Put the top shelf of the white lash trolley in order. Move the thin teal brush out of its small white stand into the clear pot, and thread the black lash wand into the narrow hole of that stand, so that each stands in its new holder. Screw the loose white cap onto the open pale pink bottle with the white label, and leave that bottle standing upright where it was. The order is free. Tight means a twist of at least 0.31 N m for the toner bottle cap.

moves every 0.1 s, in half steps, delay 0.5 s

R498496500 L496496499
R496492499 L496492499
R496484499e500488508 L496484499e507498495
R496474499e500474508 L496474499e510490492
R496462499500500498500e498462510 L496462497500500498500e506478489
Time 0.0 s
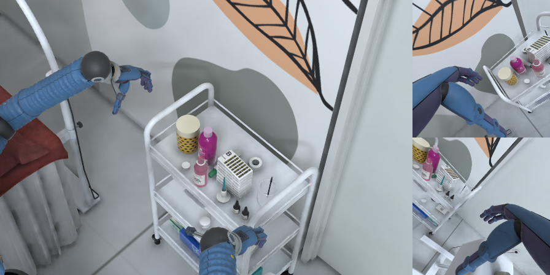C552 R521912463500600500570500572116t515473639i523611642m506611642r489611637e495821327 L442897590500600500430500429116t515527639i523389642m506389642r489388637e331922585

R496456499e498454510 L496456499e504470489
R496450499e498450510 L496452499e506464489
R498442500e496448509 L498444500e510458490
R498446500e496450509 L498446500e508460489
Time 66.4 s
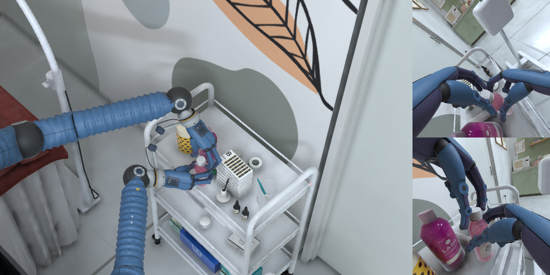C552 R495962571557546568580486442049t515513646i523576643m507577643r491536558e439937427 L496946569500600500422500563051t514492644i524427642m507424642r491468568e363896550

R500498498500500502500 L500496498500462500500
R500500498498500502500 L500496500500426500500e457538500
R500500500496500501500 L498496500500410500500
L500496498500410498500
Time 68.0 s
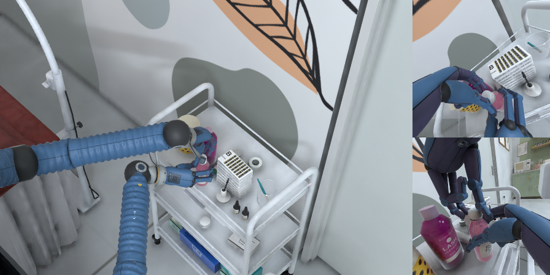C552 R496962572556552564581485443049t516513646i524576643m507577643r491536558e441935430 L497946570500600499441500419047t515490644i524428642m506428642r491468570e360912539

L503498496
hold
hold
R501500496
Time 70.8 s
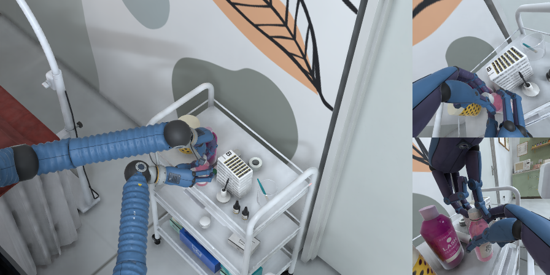C552 R496962573556553564581485443049t515513646i525576644m506577644r491536558e441935430 L498946570500600500430500428029t515484645i523441642m507440641r491468567e359911540

Lt496474498r500499497
L500498498498506500500r500499497
Lt495474498r500499497
hold
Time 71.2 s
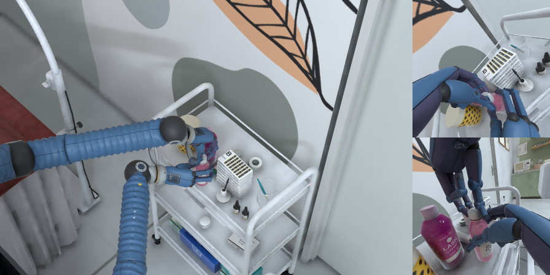C552 R496962573556553564581485443049t515513646i525576644m506577644r491536558e441934430 L498946570500600501417500444026t517482646i524442642m505440641r491467563e356910543

Lt496483500i498510497m501509497r500499499
Lt499496500i500502499m500502499r500500501
Lt500501500i500499500m500499500r500501502
hold
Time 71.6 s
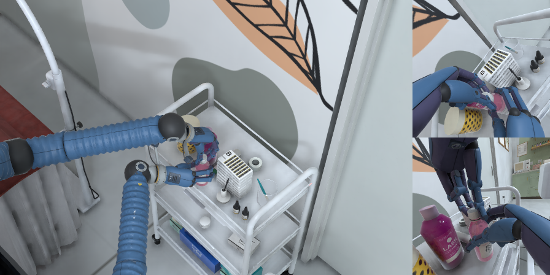C552 R496962573556553564580484443049t516513646i525576644m506577644r491536558e441934430 L498946570501600500414500450026t518481645i524442642m505440641r491466559e355910544

Lt499500500i500499500m500499500
Lt499500500i500499500m500499500
Lt499503500i500496500m500496500
Lt498508499i500490500m500489500r500501504
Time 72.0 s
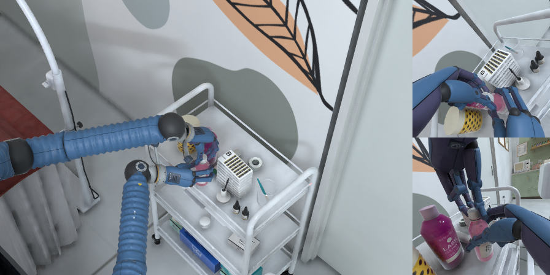C552 R496962573556553564580484443049t516513646i525576644m506577644r491536558e441934430 L498946570501600500414500450028t519483645i524440642m505440642r491466559e355910544

Lt496509499i500490500m501490500r500502507
Lr500501507
Lt498501499i500497500r500501506
Lt500498500
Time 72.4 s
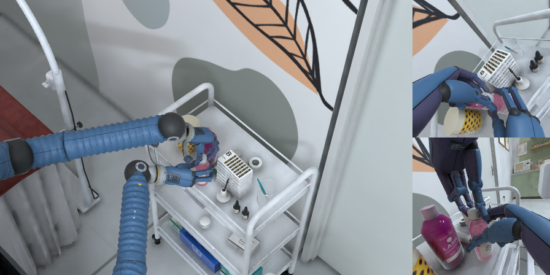C552 R496962573556553564581484443049t515513646i525576644m506577644r491536558e441934430 L498946570500600500413500450032t519485645i524439642m505438642r491467560e355910544

Lt500496500
Lr500500501
Lt500498500
L498496498
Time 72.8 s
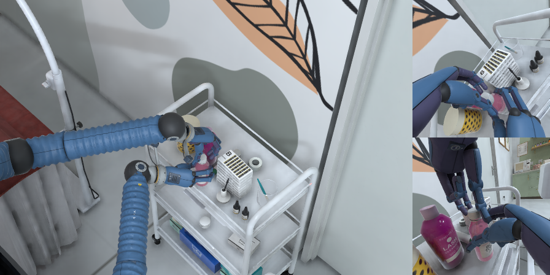C552 R496962573556553564581484443049t515513646i525576644m506577644r491536558e441935430 L498947570500600500413500450051t515494644i524429642m506428642r491468568e355910544

L498494498
L498492498t500498500i500502500m501502500
Lt500495500i500505500m501504500
Lt500495500m500504500
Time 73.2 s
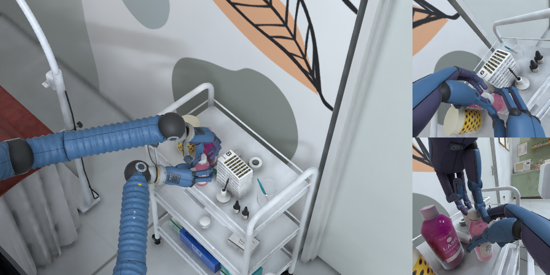C552 R496962573556553564581484443049t515513646i525576644m506577644r491536558e441935430 L498947570500600500413500450047t515490644i524428642m506428642r491469570e355910544

Lt500495500i500505500m500505500
Lt500501500i500505500m500505500
Li500505500
Li500505500m500505500
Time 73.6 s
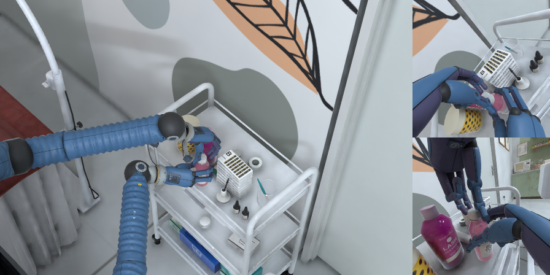C552 R496962573556553564581484443049t515513646i525576644m506577644r491536558e441935430 L497946570500600500413500450043t515487644i524430642m507430642r491469570e355910544

Li500505500m500505500
Li500505500
Li500505500m500501500
Rt502523500i497484496m500484495 Lt500491501i499503499m500503499
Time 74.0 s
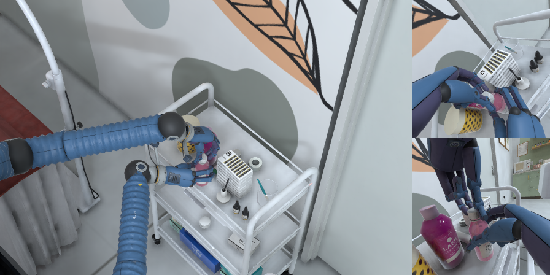C552 R496962573556553564581485443049t515513646i525576644m506577644r491536558e441935430 L497946570500600500413500450035t515486644i524437642m507436642r491469570e355910544

Lt501478501i498507497m499508497r500499497
Lt501475501i498508496m499509496r500500496
Lt501477500i498511496m499511496r500500496
Li498512496r500499496
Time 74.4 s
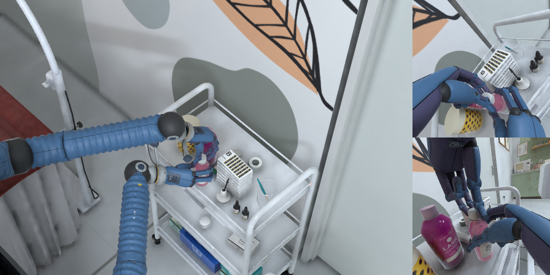C552 R496962573556553564581484443049t515513646i525576644m506577644r491536558e441935430 L498946570500600500413500450032t515487644i524441643m507439642r491469570e355910544

Lt501477499i498513495m500513494r500499496
L500498498500504500500t501474499i497515495m500514494
L500498498500514500500t502470499i497516494m500515493r500499497
L500498498500524500500t501469498r500499497
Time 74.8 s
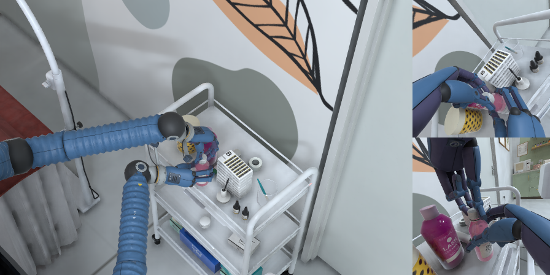C552 R496962573556553564581484443049t515513646i524576644m507577643r491536558e441935430 L498946570501600500413500450026t515481645i524441642m506439642r491468566e355910544

L500498500500528500500i497516493m500516493r500499497
L500498500500530500500i497517493r500499497
L498498500500530500500
L498498498500530500500t498470498m500515493r500498498
